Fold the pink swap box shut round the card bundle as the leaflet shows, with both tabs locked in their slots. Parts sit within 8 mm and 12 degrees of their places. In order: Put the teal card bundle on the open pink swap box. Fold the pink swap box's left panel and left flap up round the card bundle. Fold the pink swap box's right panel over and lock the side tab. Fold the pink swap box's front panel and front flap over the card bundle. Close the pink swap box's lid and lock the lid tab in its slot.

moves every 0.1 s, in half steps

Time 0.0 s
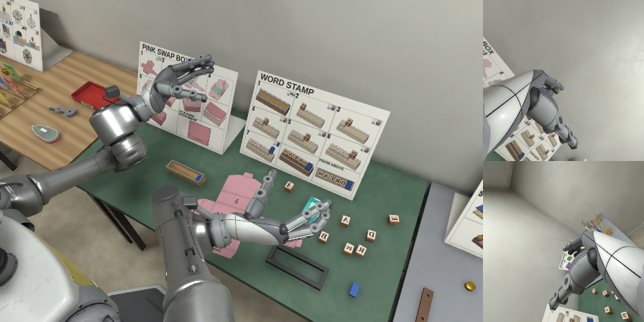C553 R515630328567493574574500433104t509490633i525612635m507613635r489613631e482591243 L469617398599488494494501400104t509510633i525388635m506387635r489387631e390698410

R497498499 L497498499
R497494499 L497494499
R497486499e501486504 L497486499e498490501
R494472499e502472506 L496474498e497478499
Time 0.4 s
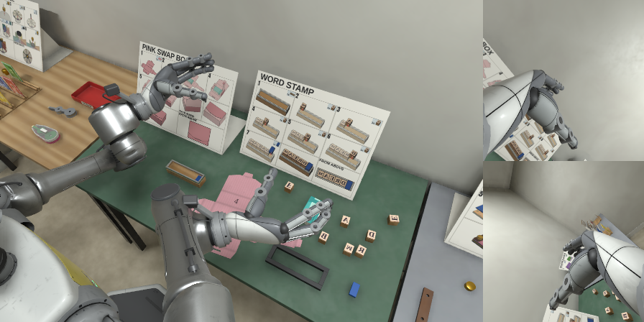C553 R516629328567493574574500433104t509490633i525612635m507613635r489613631e482591242 L469615398599489494494501400104t509510633i525388635m506387635r489387631e391697410

R494460499e502458506 L494460499e497464499
R497450499e501456502 L494450499e500456500
R497440499e499454496 L497440499e503446501
R497442499e498454497 L497444499e503448501
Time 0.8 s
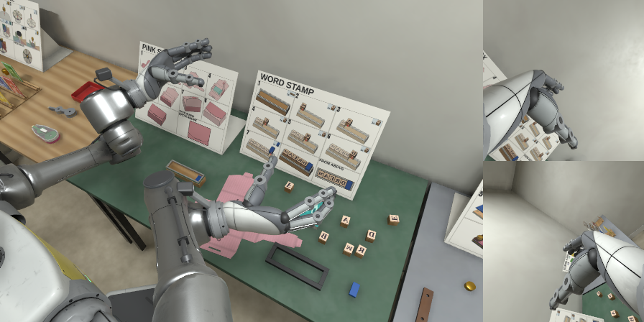C553 R515620328567493574574500433104t509490633i525612635m507613635r489613631e482582242 L469606398599489494494501400104t509510633i525388635m506387635r489387631e391687410

R497450499e498454501 L497450499e500454500
R497454499e501456504 L496456501e498460501
R496454501e502456503 L496454501e498458501
R497452499e502456503 L497454499e500458500
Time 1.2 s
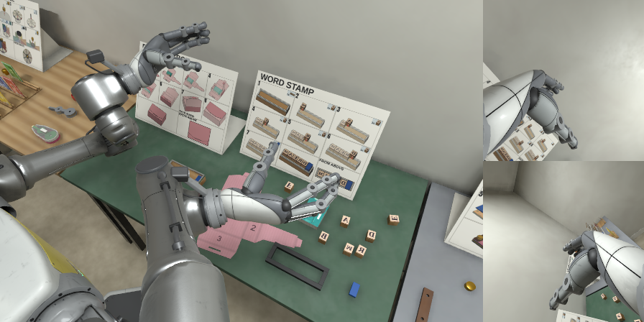C553 R515609329567493574574500433104t509490633i525612635m507613635r489613631e482573241 L469595398599489494494501400104t509510633i525388635m506387635r489387631e391678410

R496454498e501454504 L497454499e500458500
R496454498e501454504 L497454499e497458499
R496454501e502454506 L494456499e497458499
R496454501e502456506 L494454499e498458501
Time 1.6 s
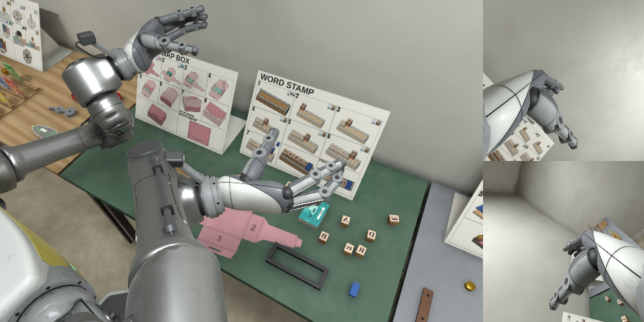C553 R515600329567493574574500433104t509490633i525612635m507613635r489613631e482564241 L469586398599489494494501400104t509510633i525388635m506387635r489387631e391669410

R497454499e501456504 L497454499e498458501
R497454499e501456504 L497454499e500458500
R497454499e501456504 L497456499e497460499
R496458498e503456508 L496460501e497464499
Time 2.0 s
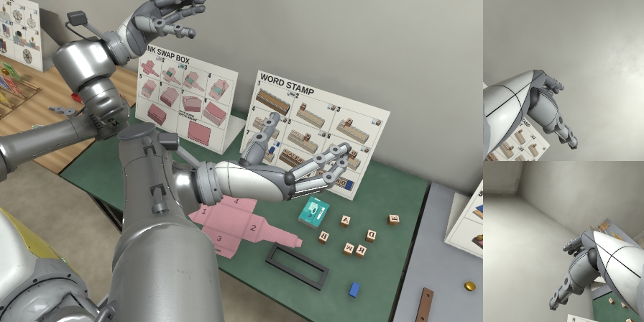C553 R515592329567493574574500433104t509490633i525612635m507613635r489613631e482555241 L469578398599489494494501400104t509510633i525388635m506387635r489387631e391660410

R496466498e503454515 L496468501e493468500
R496480501e503468515 L496480498e493480500
Re501486509
hold
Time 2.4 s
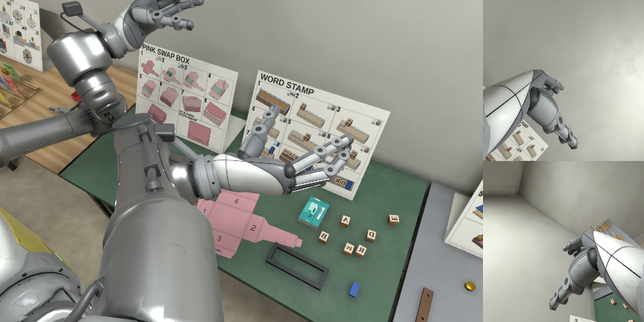C553 R515588329567493574574500433104t509490633i525612635m507613635r489613631e482548243 L469575398599489494494501400104t509510633i525388635m506387635r489387631e390655410

hold
R496496498
hold
L496496501 B499499501
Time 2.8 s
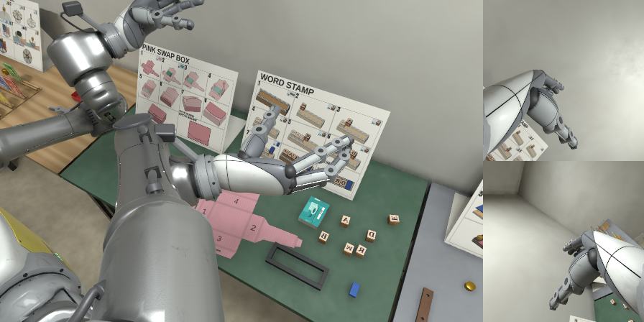C553 R515587328567493574574500433104t509490633i525612635m507613635r489613631e482549243 L469574398599489494494501400104t509510633i525388635m506387635r489387631e390655410

L496496501 B496493504
B492483509
B487471514
B482462519
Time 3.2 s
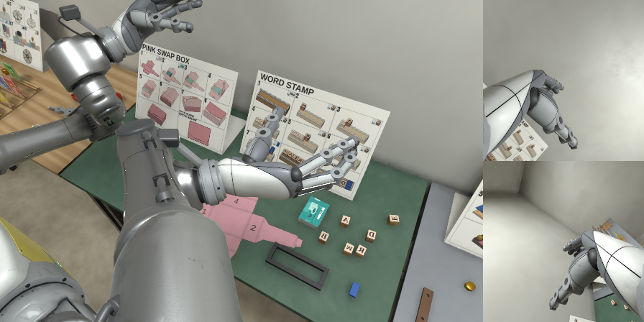C553 R517587327565493576576500435104t509490633i525612635m507613635r489613631e487549239 L469574395599488496496500400104t509510633i525388635m506387635r489387631e391655405

B478454524
B475447528
B473441531
B472438532
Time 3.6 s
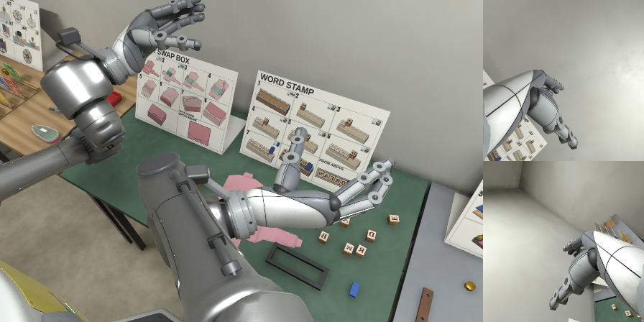C553 R526587315558493581581500442104t509490633i525612635m507613635r489613631e501549228 L473574379599488505505501400104t509510633i525388635m506387635r489387631e393655386

B471436532
B470436532
B471438532
B474443530
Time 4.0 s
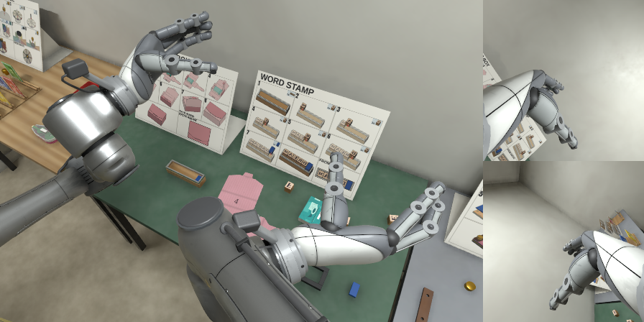C553 R538587305550493586586500449104t509490633i525612635m507613635r489613631e520549216 L479574363598489514514501401104t509510633i525388635m506387635r489387631e398655363

B477449526
B480457522
B484466517
B488476512
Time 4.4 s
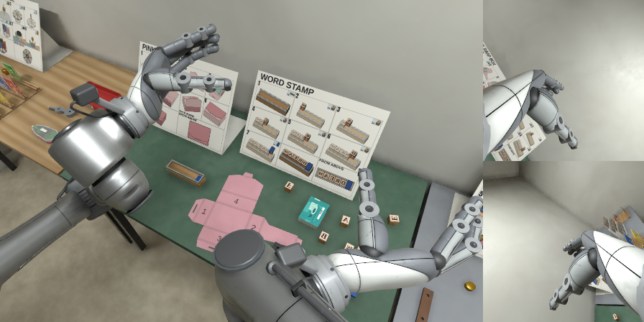C553 R546587299545493589589500455104t509490633i525612635m507613635r489613631e534548209 L483574354597489520520501402104t509510633i525388635m506387635r489387631e402655347

B493487507
hold
hold
hold
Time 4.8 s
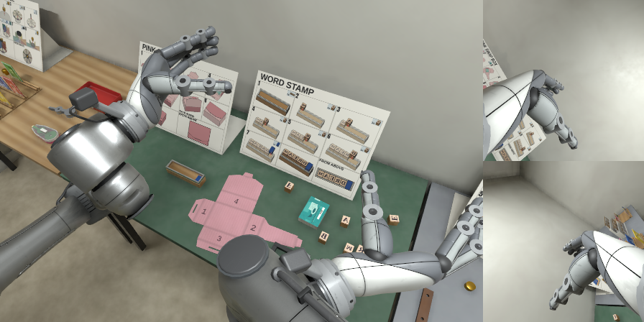C553 R545587299544493589590500455104t509490633i525612635m507613635r489613631e536548207 L482574354597488521521500402104t509510633i525388635m506387635r489387631e403655344

hold
hold
hold
hold
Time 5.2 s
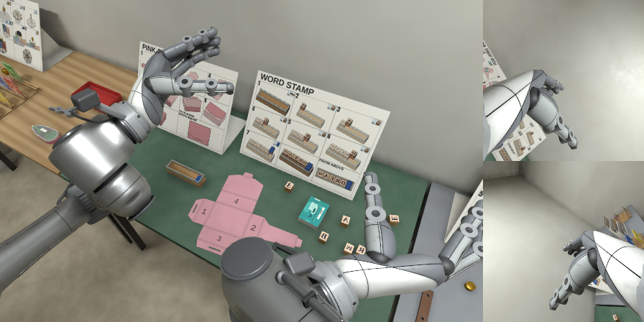C553 R546587298545493589589500455104t509490633i525612635m507613635r489613631e537549207 L483574353597489521521501402104t509510633i525388635m506387635r489387631e404655344

hold
hold
hold
hold
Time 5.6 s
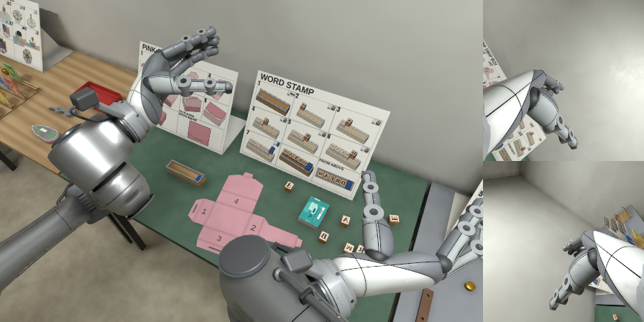C553 R546587299545493589589500455104t509490633i525612635m507613635r489613631e537549207 L483574353597489521521501402104t509510633i525388635m506387635r489387631e404655344

Li499500500m500507500r500502500
Li496500500m499528494r499521500
Li493500500m499553474r499555485
Li493500500m500554451r500562458
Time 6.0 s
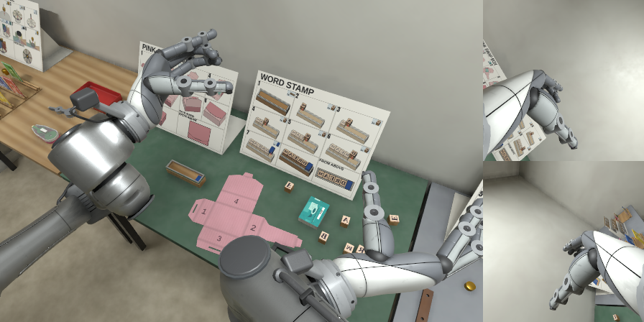C553 R546587298545493589589500455104t509490633i525612635m507613635r489613631e537549207 L483574353597489521521501402083t509510633i519388635m506433618r487431623e404655344

Lm501531459r501541444
Lm501510478r502514459
Lm501502492
Lm500501494r501500495
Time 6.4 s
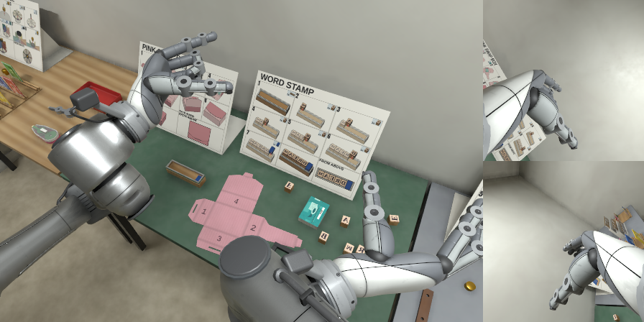C553 R546587298545493589589500455104t509490633i525612635m507613635r489613631e537549207 L483574353597489521521501402073t509510633i517388634m507453585r489457573e404655344

hold
hold
Ri499500500m500497500
Ri497500500m499479497r499486501
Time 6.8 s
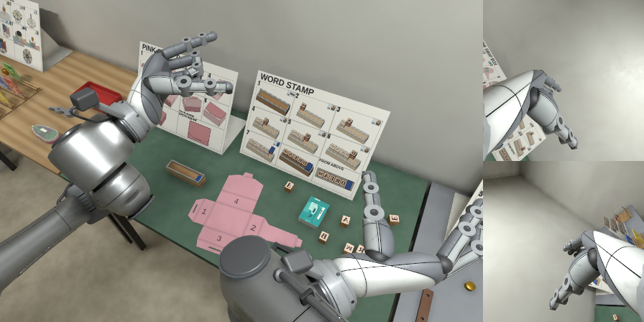C553 R546587298545493589589500455104t509490633i524612635m506610635r489612631e537549207 L483574353597489521521501402073t509510633i516388634m506453580r490457572e404655344

Ri494500500m499449481r499458493
Ri493500499m500442455r500436464
Rm501462452r501451446
Rm501487468r502477455
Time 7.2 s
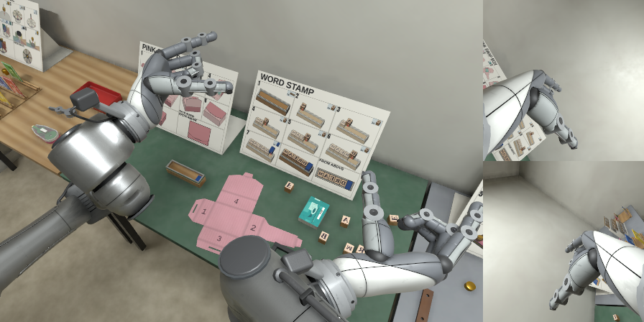C553 R546587298545493589589500455074t509490633i517612634m506548587r488545586e537549207 L483574353597489521521501402073t509510633i516388634m506453580r490457572e404655344

Rm501499489
Rm500500496r501499493
Rr500501495
hold
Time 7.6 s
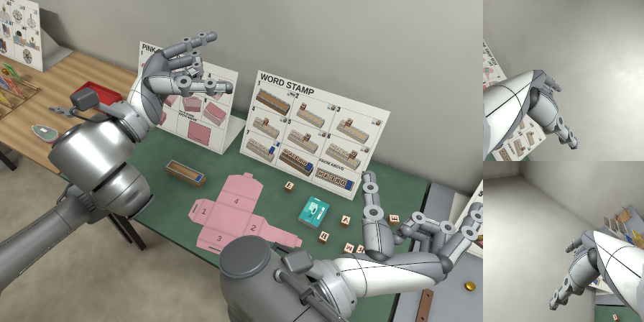C553 R546587298545493589589500455074t509490633i517612634m506547580r489543572e537549207 L483574353597489521521501402073t509510633i516388634m506453580r490457572e404655344

hold
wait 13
L497500499
L501506502502500506500
L507518507505502516500
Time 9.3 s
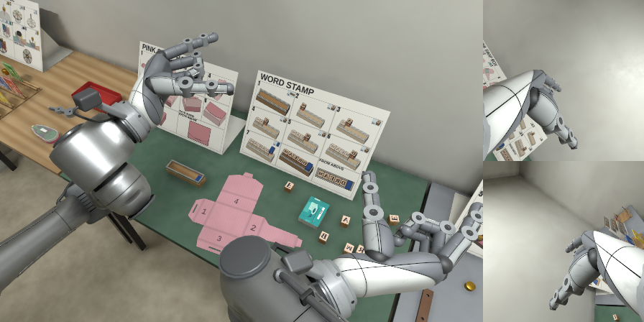C553 R546587298545493589589500455074t509490633i517612634m506547580r489544571e537549207 L484575353597491521521502402073t509510633i516388634m506453580r490457572e403655344

L513532516509504525500e482506505
L517546522512504533500e479512504
L520562527514506543500e473512506
L522578531517510551500e463508510
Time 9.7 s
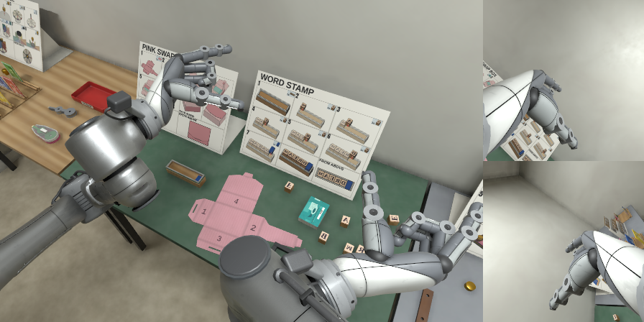C553 R546587298545493589589500455074t509490633i517612634m506547580r489544571e537549207 L488587358597516517515516402073t509510633i516388634m506453580r490457572e399656345

L520594537519516559500e454512511
L513608539521520565500e447516510
L506622542523524568500e446512509
L497634543522530571500e439512509
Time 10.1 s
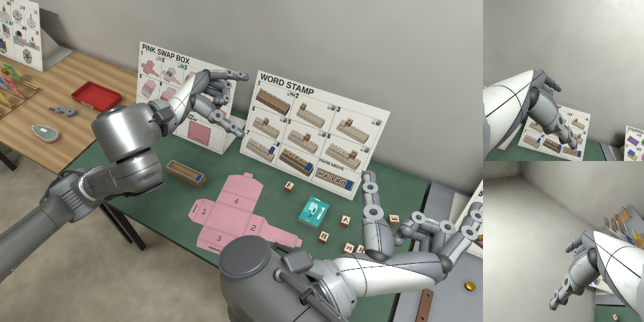C553 R546587299545493589589500455074t509490633i517612634m506547580r489544571e537549207 L491609365586551510494530405073t509510633i516388634m506453580r490457572e389659347

L485644543522536571500e436512508
L472648542521544570500e431512507
L457654540519548566500e428512504
L442652535519554562500e426508503
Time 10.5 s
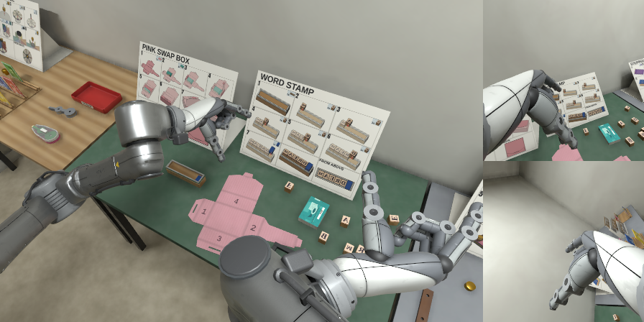C553 R546587298544493589590500455074t509490633i517612634m506547580r489544571e537549207 L484645375548588499446529421073t509510633i516388634m506453580r490457572e376661348

L431648530514558555500e425506501
L424642526512560547500e425504499
L417634523509560539500e427502495
L412624519508558531500e429502494
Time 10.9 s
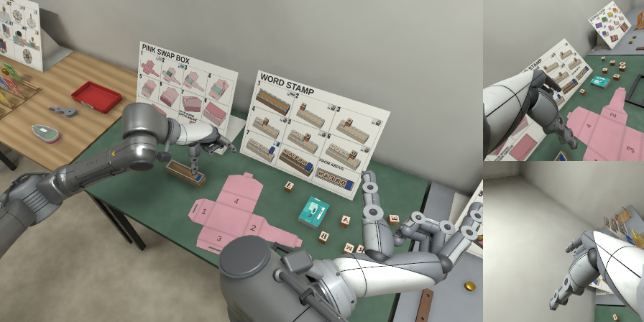C553 R546587299544493589590500455074t509490633i517612634m506547580r489544571e537549207 L467674380516598494412512453073t509510633i516388634m506453580r490457572e360663348

L412612515507558522500e432500491
L411600510504556514500e434498490
L414588508503550508500e440496489
L419578507504544502500e445496488
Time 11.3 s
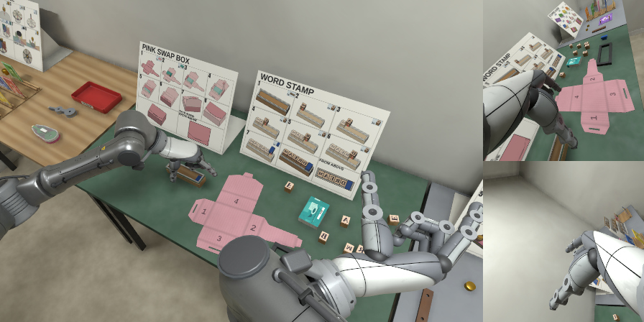C553 R546587299544493589590500455074t509490633i517612634m506547580r489544571e537549207 L449695382505600494401505490073t509510633i516388634m506453580r490457572e346663346

L426568503503540498500e450494489
L433556503504534495500e456492491
L440546503504528495500e463492491
L449536502503522493500e468492492
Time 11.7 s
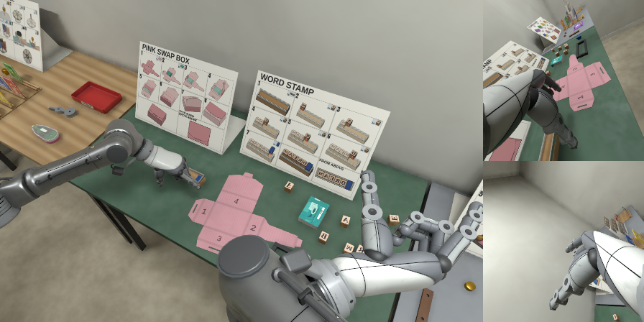C553 R546587299545493589589500455074t509490633i517612634m506547580r489544571e537549207 L437705383507600496401507511073t509510633i516388634m506453580r490457572e336661343

L458530501503518493500e474494493
L465522501503514493500e482498495
L474514500502510496500e488498496
L486508500502506496500e494498499
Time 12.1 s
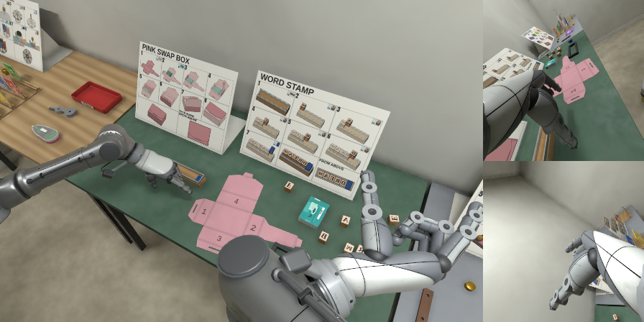C553 R546587299545493589589500455074t509490633i517612634m506547580r489544571e537549207 L430711383511599497403512522073t509510633i516388634m506453580r490457572e331660341

L494504499
hold
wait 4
L499496496
hold
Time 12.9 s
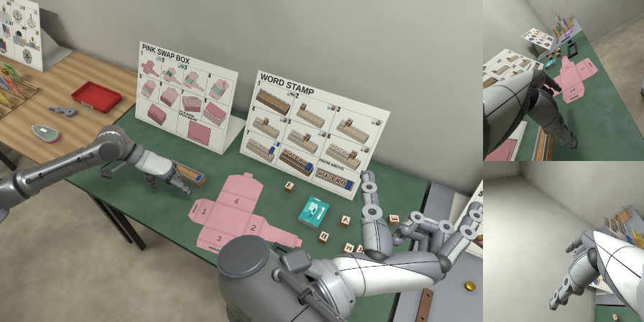C553 R546587299545493589589500455074t509490633i517612634m506547580r489544571e537549207 L430711383512599497403512523073t509510633i516388634m506453580r490457572e330660341

L498496497
hold
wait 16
R501500497
R507508496499500506500
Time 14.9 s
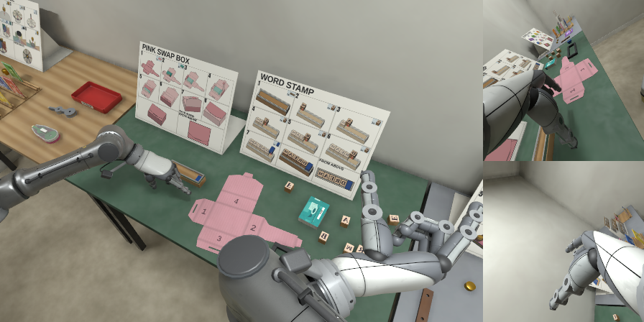C553 R546587299545493589589500455074t509490633i517612634m506547580r489544571e537549207 L430711383512599497403512523073t509510633i516388634m506453580r490457572e330660341

R513518494496502512500
R522528493496502519500e513512491
R528540491495504525500e520518487
R532554491493504533500e527528480
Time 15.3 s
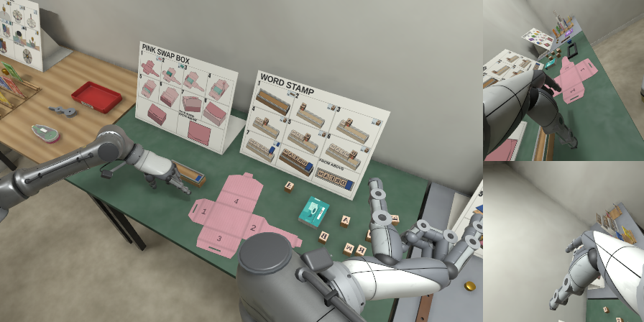C553 R550593298546501589588510454074t509490633i517612634m506547580r489544571e540552204 L430711383512599497403512523073t509510633i516388634m506453580r490457572e330660341

R534568490493502540500e534538475
R531578492494502549500e538544470
R524588494497500557500e543554470
R515596497499498565500e548566467
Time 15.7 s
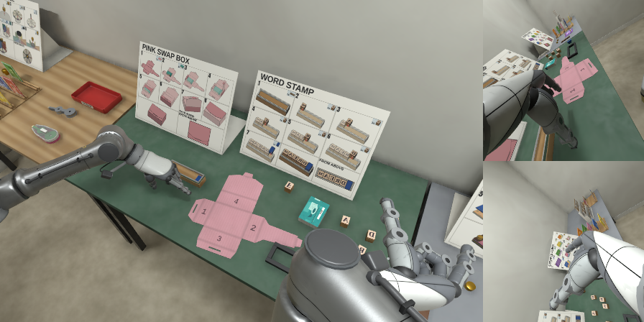C553 R556610297544520588580536452074t509490633i517612634m506547580r489544571e548561198 L430711383512599497403512523073t509510633i516388634m506453580r490457572e330660341

R503600501501496571500e549574466
R490602507505496578500e550586467
R476598518512494585500e549596468
R462590530521494591500e548608471
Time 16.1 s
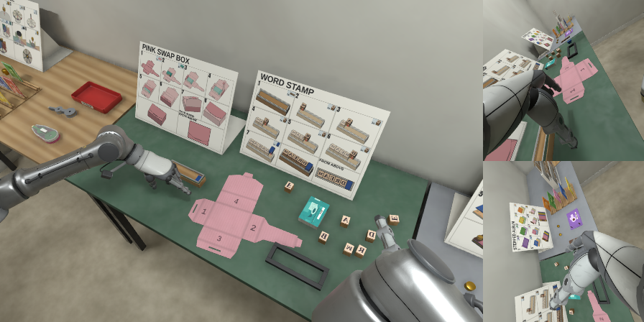C553 R555630298530534589555570454074t509490633i517612634m506547580r489544571e558578191 L430711383512599497403512523073t509510633i516388634m506453580r490457572e330660341

R451574542526494595500e547618477
R447556554533496598500e543632486
R452538565539502601500e539644494
R463520574546508604500e530652502
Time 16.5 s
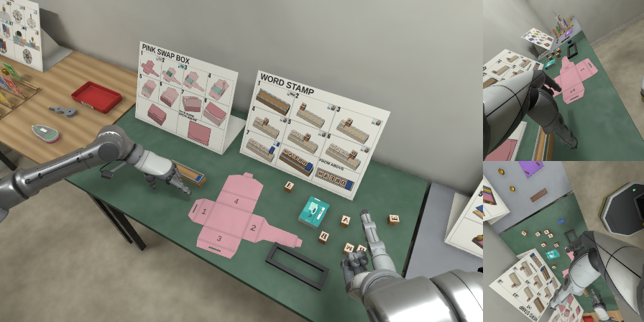C553 R543644310504524597488596476074t509490633i517612634m506547580r489544571e567603188 L430711383512599497403512523073t509510633i516388634m506453580r490457572e330660341

R480510582549514604500e523658514
R503510589549524604500e511666528
R524520592545532602500e500668540
R542544594538540602500e486672552
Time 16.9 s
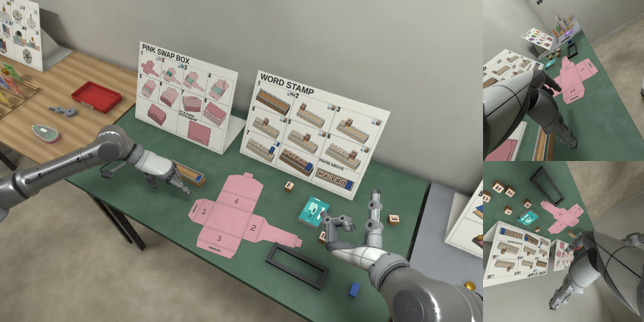C553 R544646329513498599424564512074t509490633i517612634m506547580r489544571e570634193 L430711383512599497403512523073t509510633i516388634m506453580r490457572e330660341

R552574595528548599500e472670563
R550612596516554597500e459662577
R537648598502556594500e448650589
R519662592489552586500e445624595
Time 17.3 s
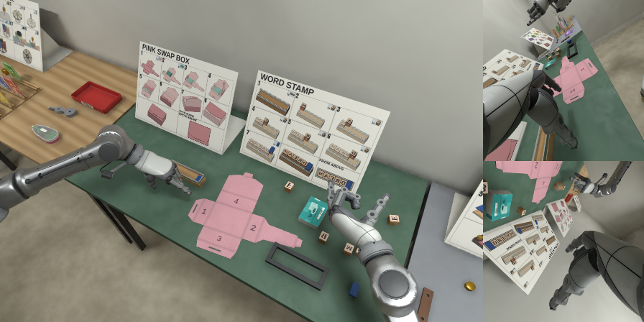C553 R556668349547509588412500548074t509490633i517612634m506547580r489544571e563665208 L430711383512599497403512523073t509510633i516388634m506453580r490457572e330660341

R505642578479542571500e452588588
R497598562477528556500e466550577
R497556550479516545500e483518566
R500524540482508538500e495498555
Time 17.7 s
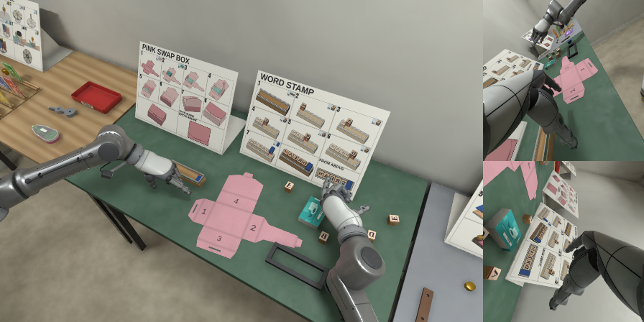C553 R557691362554540574429476566074t509490633i517612634m506547580r489544571e555678223 L430711383512599497403512523073t509510633i516388634m506453580r490457572e330660341

R500502536487502535500e503488548
R495488532489496531500e507482543
R486482530491492530500e507480541
R478480529492490529500e507480541
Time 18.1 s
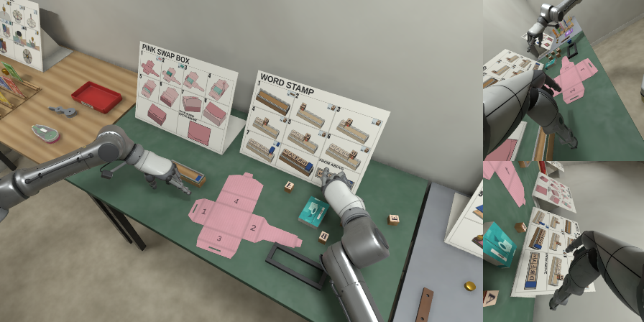C553 R555693370540560569436465568074t509490633i517612634m506547580r489544571e556675232 L430711383512599497403512523073t509510633i516388634m506453580r490457572e330660341

R471480526491488527500e508478538
R468484521490486525500e507478536
R468488516488486522500e506478534
R469498511486486519500e504480531
